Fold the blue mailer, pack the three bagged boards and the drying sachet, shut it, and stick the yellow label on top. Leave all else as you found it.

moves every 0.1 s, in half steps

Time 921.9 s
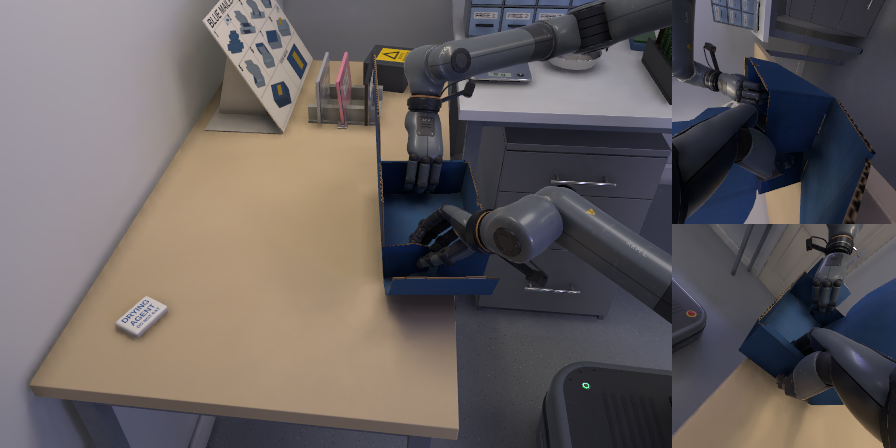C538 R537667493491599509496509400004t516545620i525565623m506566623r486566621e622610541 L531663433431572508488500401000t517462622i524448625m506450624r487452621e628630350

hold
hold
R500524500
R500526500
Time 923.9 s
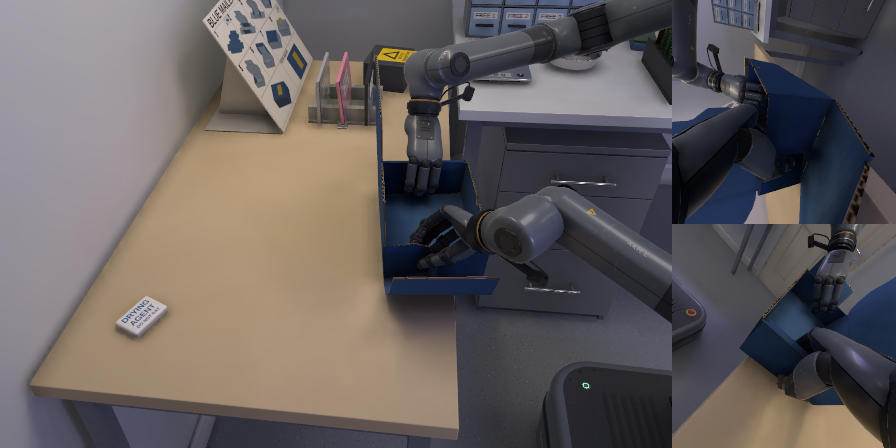C538 R537668492490599509496509400004t516545621i525565623m506565623r486565620e622611540 L532663433431572509488500401002t517465623i524445625m506448624r487450621e628630350

Lt500506500i501490500m500491500r499490500
Lt501513500i501486499m500485500r499485501
Lt500516500i502484499m500482500r498482501
Lt500518500i502484500m500481500r498483500
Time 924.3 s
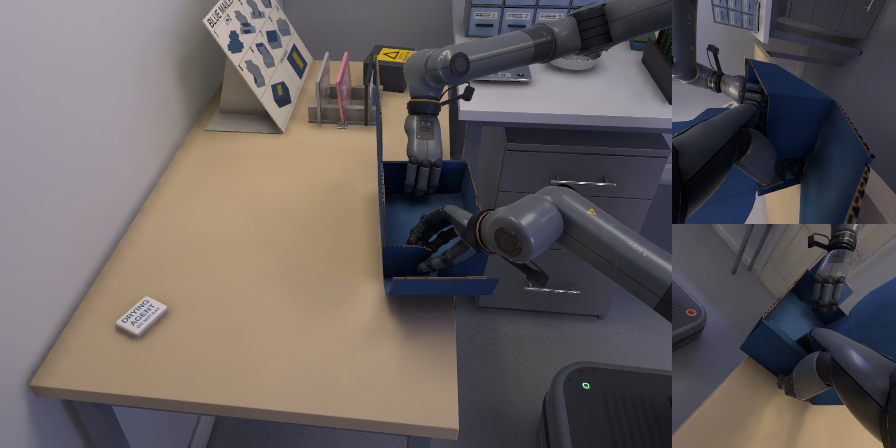C538 R537668492490599509496509400004t516545621i525565623m506565623r486565620e622611540 L532663433431572509488500401028t517477623i525432624m506433624r486435622e627630350

Lt500517501i502483501m500482501r498482500
Lt500515500i501485500m500484500r499487500
Lt500509500i501490500r499487500
Lt500503500
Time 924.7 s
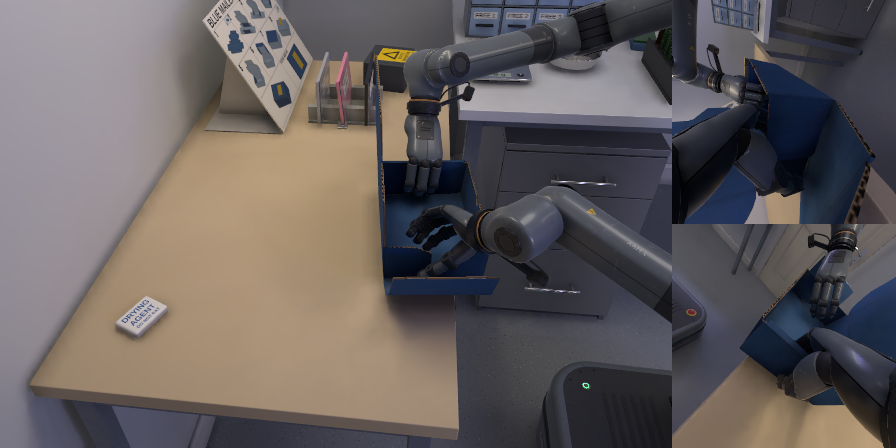C538 R537668492490599509496509400004t516545621i525565623m506565623r486565620e621611540 L532663433431572509488500401066t517495623i527413625m506413625r484416622e627630350

hold
hold
hold
L496500499
L497494500
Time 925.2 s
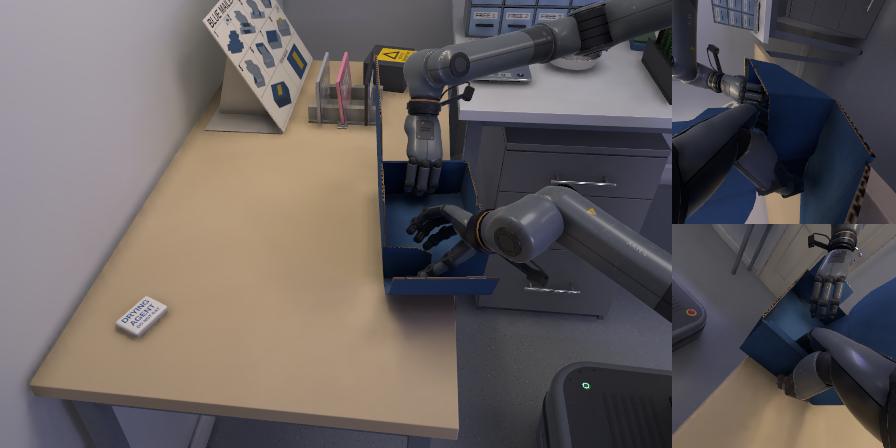C538 R537668492490599509496509400004t516545621i525565623m506565623r486565620e621611540 L532663433431572509488500401067t517495624i527411625m506411624r484412621e627630350

L500480500
L501468498501498496500
L499462494499496487500
L495458489501494478500
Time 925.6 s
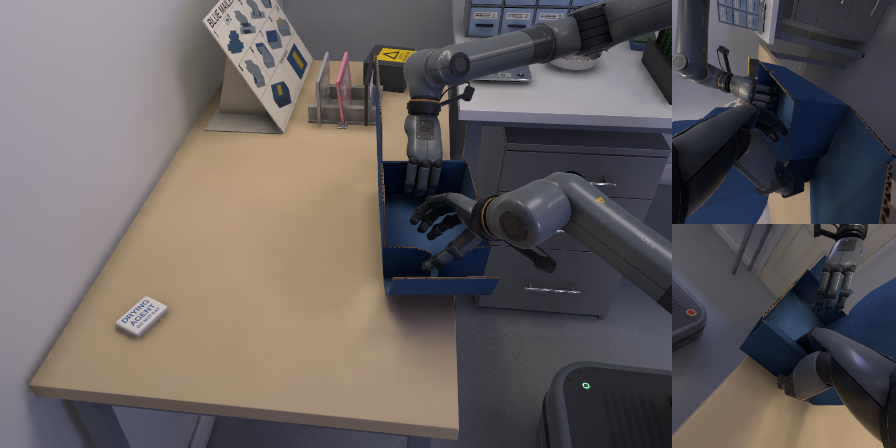C538 R537668492490599509496509400004t516545621i525565623m506565623r486565620e621611540 L533657432433574508489501401067t517495624i527411625m506411624r484412621e626628348

L492460487502492470500
L490462483503490465500
R502532501 L490464480504490464500e466482503
L492460477508490464500
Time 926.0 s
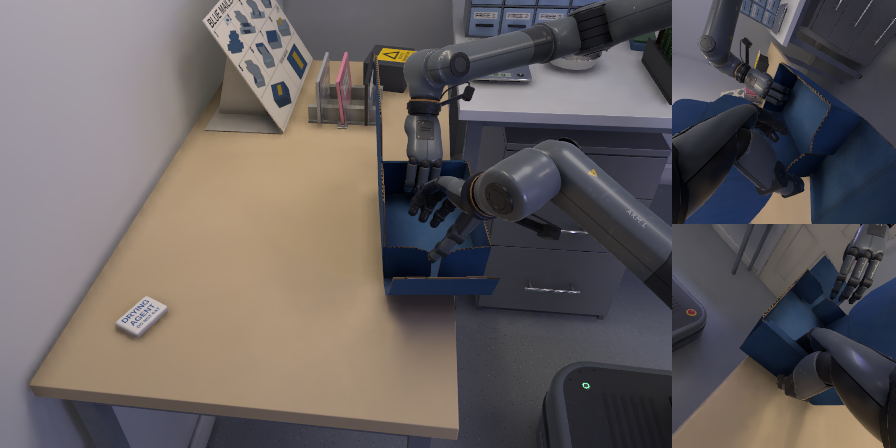C538 R537668492490599509496509400004t516545621i525565623m506565623r486565620e622611540 L533647428453588506497505400067t517495624i527411625m506411624r484412621e619624348

L492450470513492468500
L492444463518494468500
L493446458523494472500
L495458449526494474500
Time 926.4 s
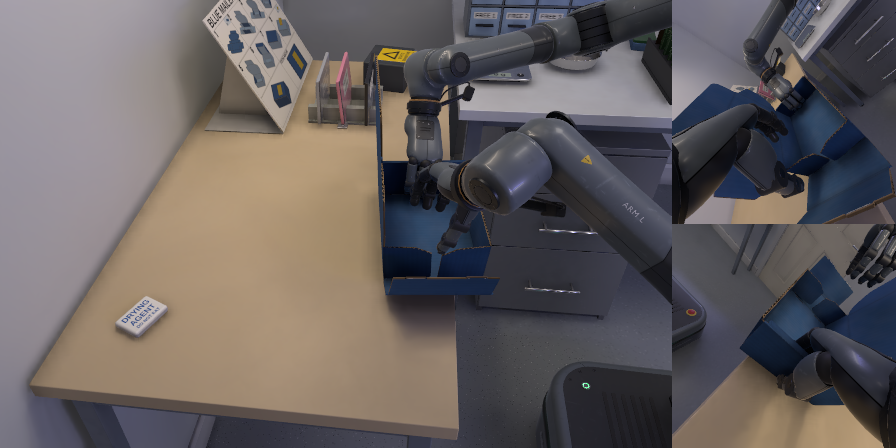C538 R537668492490599509496509400004t516545621i525565623m506565623r486565620e622611540 L534637422471595514503515401067t517495624i527411625m506411624r484412621e616619345

L492486433530496482500
L492512418534498490500
L492532408536500494500
L494542405537500497500
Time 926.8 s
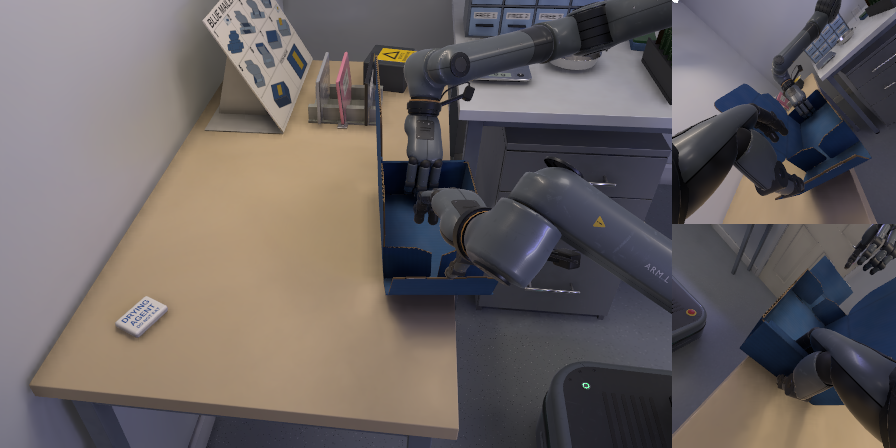C538 R537668492490599509496509400004t516545621i525565623m506565623r486565620e622611540 L534635405481590539508541409067t517495624i527411625m506411624r484411621e624622342

L494550409534498497500
L492558418528498498500
L493574438517500500500
L494586467506500499500
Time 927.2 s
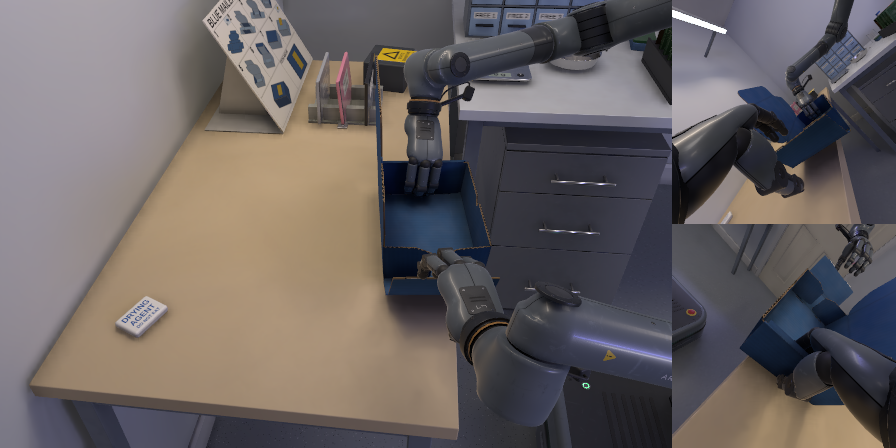C538 R537668492490599509496509400004t516545621i525565623m506565623r486565620e622611540 L534647388481580557509559420067t517495624i527411625m506411624r484411621e628626344

L495578504501500498500
L496558539501500498500
L497526566506500499500
L499502580512500501500
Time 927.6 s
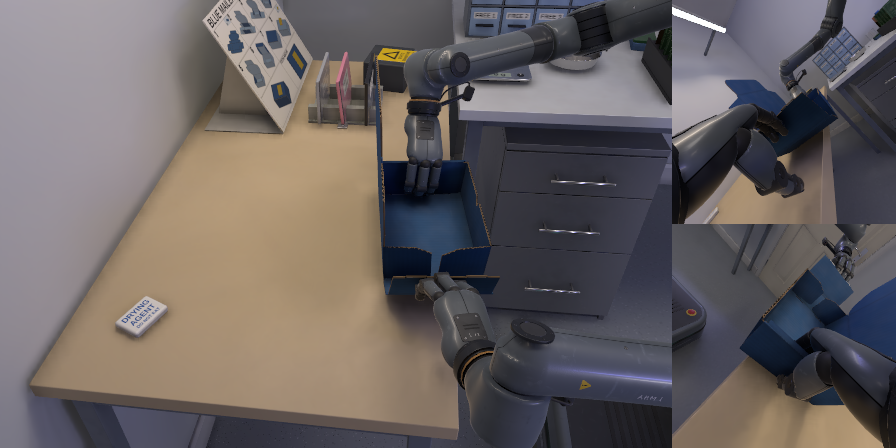C538 R537668492490599509496509400004t516545621i525565623m506565623r486565620e622611540 L534658394481578560509562422067t517495624i527411625m506411624r484411621e628630350

L499488583519502504500
L501482582526502504500
L499480580531502505500
L500480579531504505500
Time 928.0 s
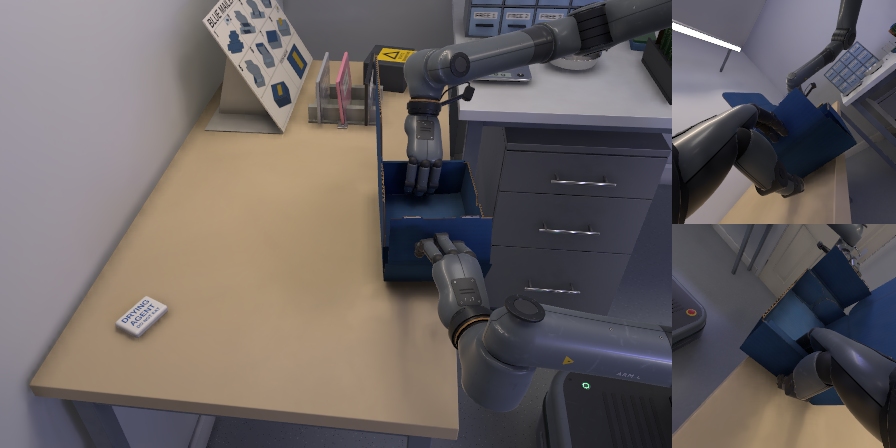C538 R537668492490599509496509400004t516545621i525565623m506565623r486565620e622611540 L535653412480565573505575435067t517495624i527412625m506411624r484411621e629635358

L498482572526502504500
L496488561518502503500
L496492546510502503500
L496498529504500501500i500499500
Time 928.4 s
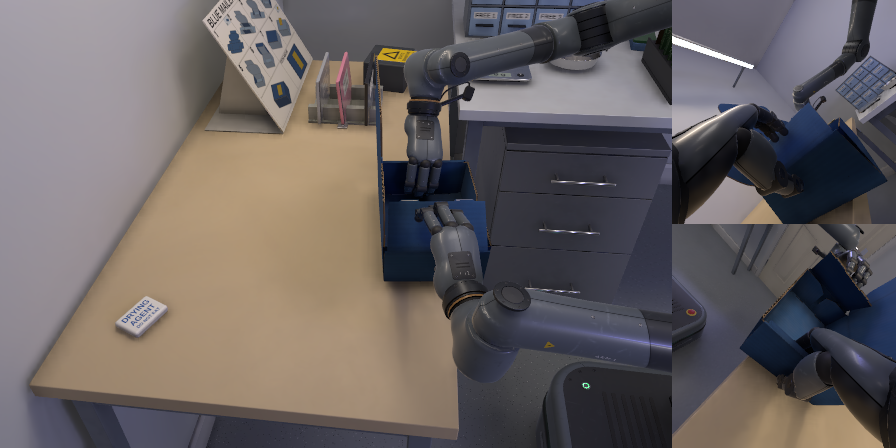C538 R537668492490599509496509400004t516545621i525565623m506565623r486565620e622611540 L536649426479553582501584446067t517495624i527412625m506411624r484411621e629638366

L495502514i500499500
hold
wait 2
L496504499
L496506499498500499500t500496500i500503500m500504500r500503500
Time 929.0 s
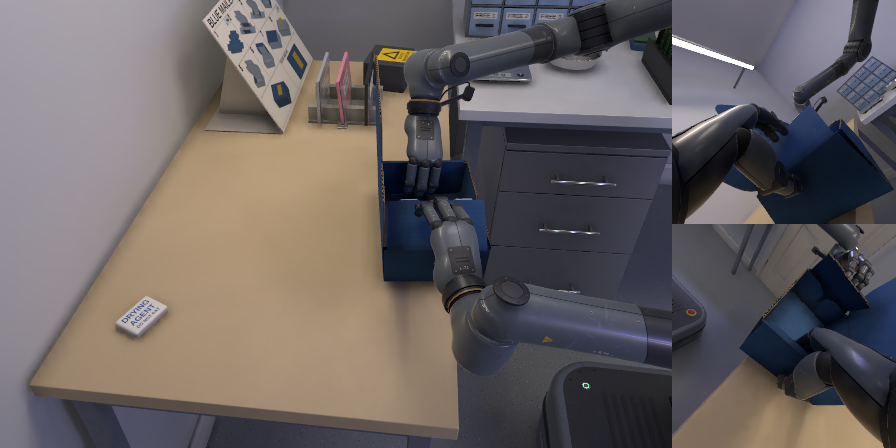C538 R537668492490599509496509400004t516545621i525565623m506565623r486565620e622611540 L536649427479552583502585447068t517495624i527411625m506411624r484411621e629639366

L493508503492504497500t500495500i500505500m500505500r500504500
L494510505482506497500t500495500m500505500r500504500
L493512507475510497500t500495500i500505500m500505500r500505500
L493514507471512496500t500496500i500505500m500505500r500505500
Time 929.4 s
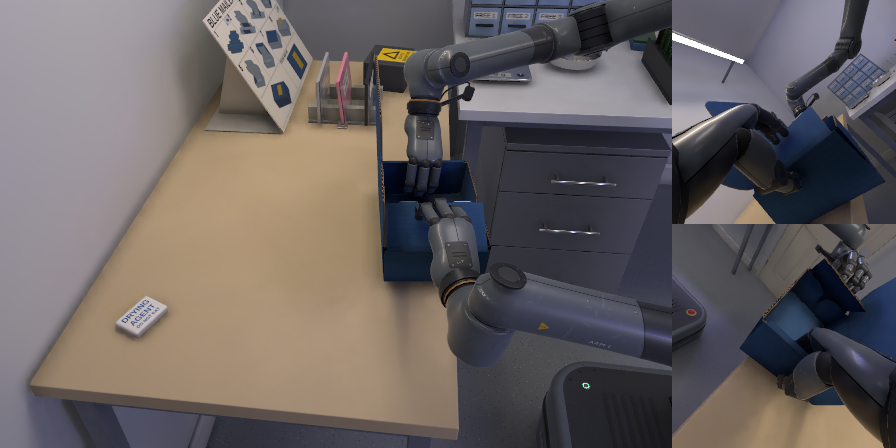C538 R537668492490599509496509400004t516545621i525565623m506565623r486565620e622611540 L536650428484562577500578438058t517490624i527414625m506417624r484416621e626637364

L491514506466508496500t500496500i500505500m500505500r500505500
L493514507466506496500t500496500i500505500m500505500r500505500e479478475
L494516508467506498500t500496500i500505500m500505500r500505500
L495518507467504498500t500496500i500505500r500505500
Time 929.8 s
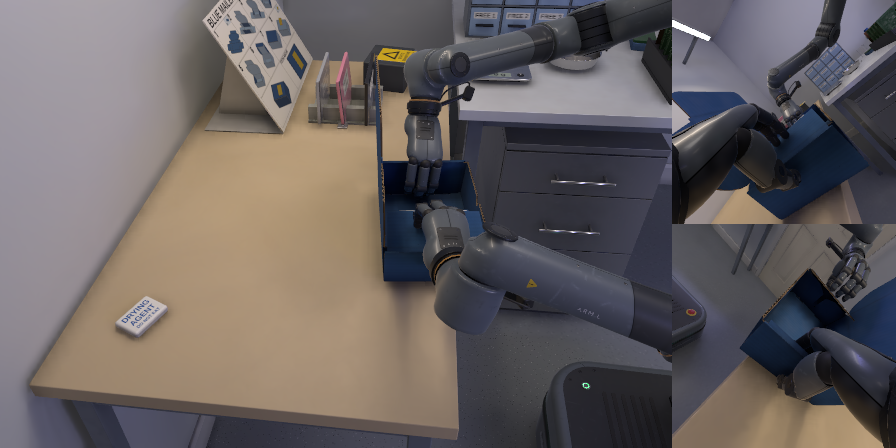C538 R537668492490599509496509400004t516545621i525565623m506565623r486565620e622611540 L535653429489579561498561421048t517485624i527419625m506421625r485423621e621632359

L495516507470504498500t500496500i500505500m500505500r501506500
L495516507470504498500t500496500i500505500m500501500r501506500
L494516505470502498500t500501500i500505500m500499500r501506500
L494518505468502499500t500498500i500502500m500501500r500501500
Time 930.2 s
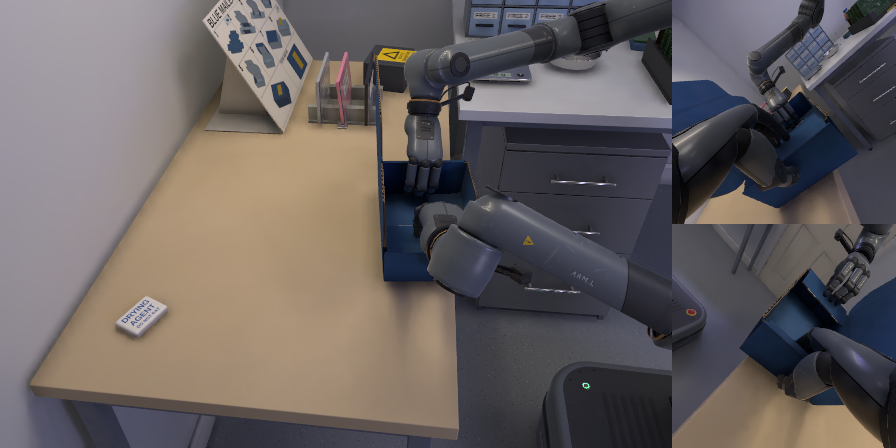C538 R537668492490599509496509400004t516545621i525565623m506565623r486565620e622611540 L536655429491591542496541409042t517482624i526423625m506423624r485430621e617629357

R500532500 L494522505468502499500t500495499i500504499m500503500
R502532501 L494526505468500499500t500494499
L495530504465500497500i500503500
L494532498462498498500
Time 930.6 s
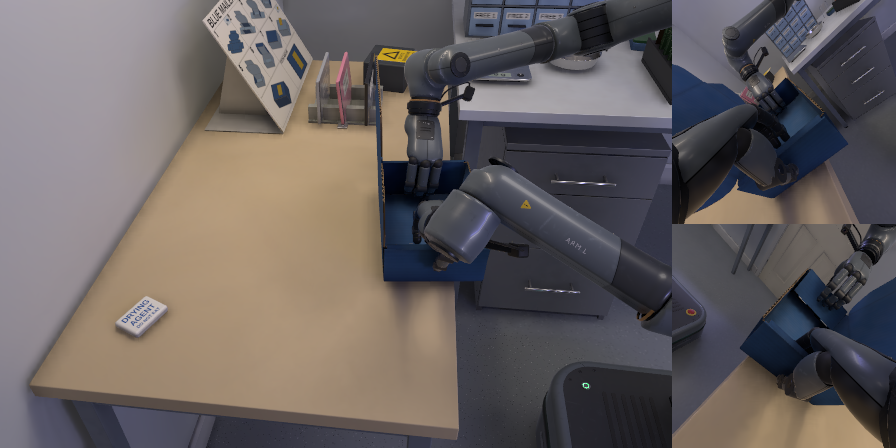C538 R537668492490599509496509400004t516545621i525565623m506565623r486565620e622611540 L536659430492598519496519402035t517477623i526425624m506425624r485429621e613626357

R500532500 L492524494467496498500t500497500i500504500m500503500r500502499
L495518494474498499500
L493514495484498498500t500497500i500504500m500503500
L494510498493500500500t500496500i500504500m500503500r500501500
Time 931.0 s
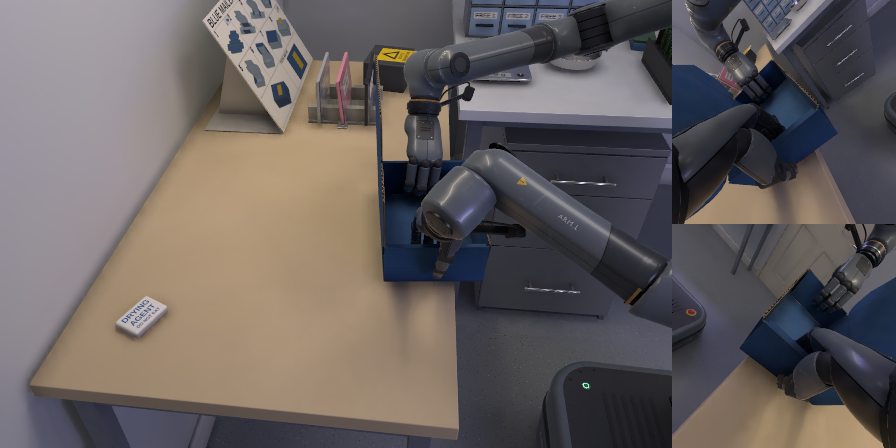C538 R537668492490599509496509400004t516545621i525565623m506565623r486565620e621611540 L535662428492600500498500400030t517474623i526428624m506428624r485430621e609623357

L494508498t500495499i500505499m500504499
L494508498503500500500t500494499i500506499m500504499
L493506495513500499500t500494499i499507499m500505499r500501500
L493504493521502498500t501495499r500501500
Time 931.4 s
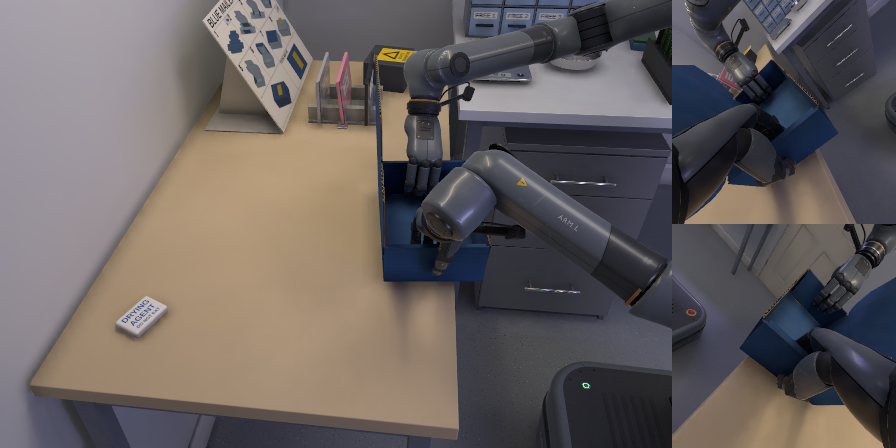C538 R537668492490599509496509400004t516545621i525565623m506565623r486565620e621611540 L535662429491600503497503400021t517468622i526430624m506430624r485431621e610624357

L494502491527502497500t501495499i499508499m500505500r500501500
L494500491531502498500t501495498i499508498m500505499r500501500
L495498494533502499500t500494499i499509498m500506499r500502500
L493498495530502499500t500494498i499510498m500506498
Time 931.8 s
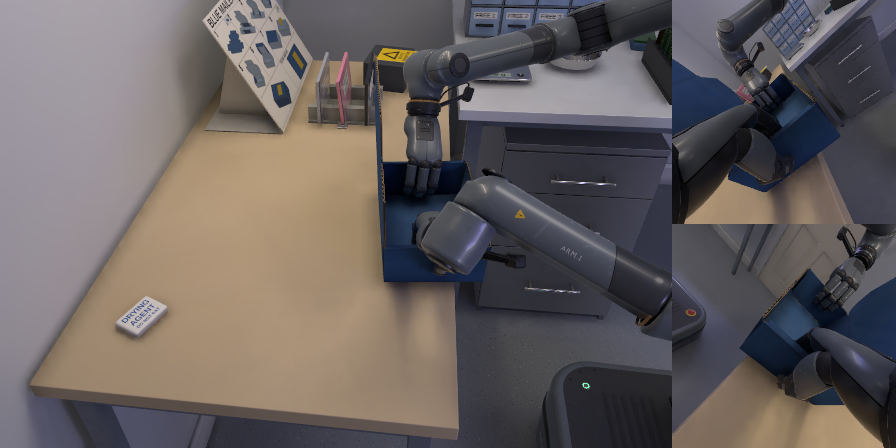C538 R537668492490599509497509400004t516545621i525565623m506565623r486565620e621611539 L535662428493597524496524403016t518464621i525432624m506432625r486432621e614626356

L493498495523502499500t500493498i499510498m500506498
R503532507 L494500498516500499500t501491497i499510497m500507498r500502500
L494500498510500500500t501490497i499511497
L493498500t501489497i499512497m500507498r500503499
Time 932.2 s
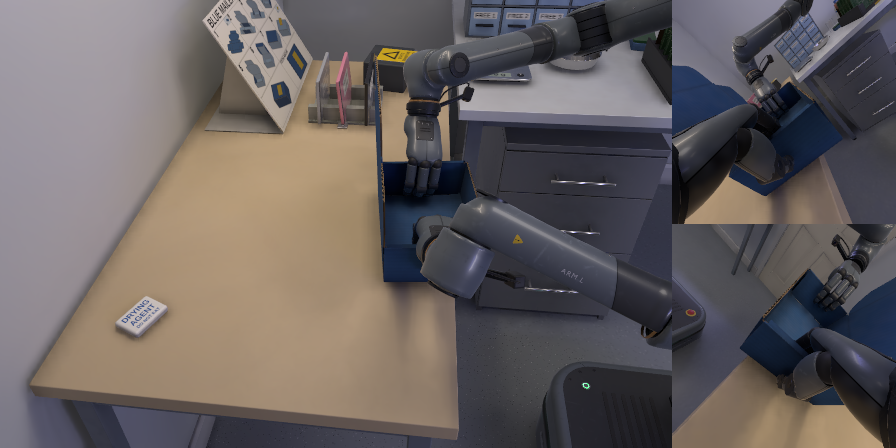C538 R537668492490599509497508400004t516545621i525565623m506565623r486565620e621611540 L535662428493593535495535406014t517464621i525433625m506433625r486433621e616628357

Lt501487496m500507498r500503499
Lt502486495i499513496m500508497
Lt502484494i499513496m500508497
L494500501496500499500
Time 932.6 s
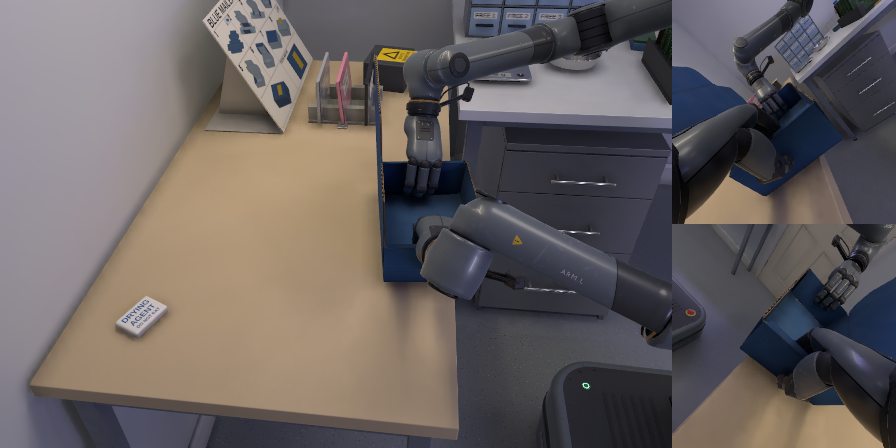C538 R537668492490599509497508400004t516545621i525565623m506565623r486565620e621611540 L535662428493593536495535407013t517464621i525434625m506434625r486434621e616628357

L493502503487500501500t502483494i499515496m500509497
L494506505476498500500t502482493i499515495r500503499
L495508507467496501500t503480492i499516495m500510497
L497514505463496500500t503478491i499516495r500502500
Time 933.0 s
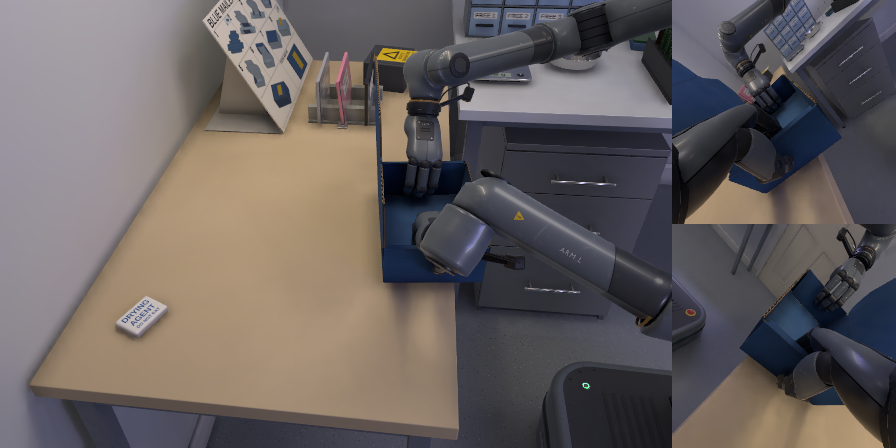C538 R537668492490599509497508400004t516545621i525565623m506565623r486565620e621611539 L535662428493598520496519402012t517464622i525436624m506436624r486435620e613626356

L495518504461496499500t503477490
L493522503466498500500t503475489i499516495m500509497
L494524501473498500500t504473488r500502500
L495522497488500499500
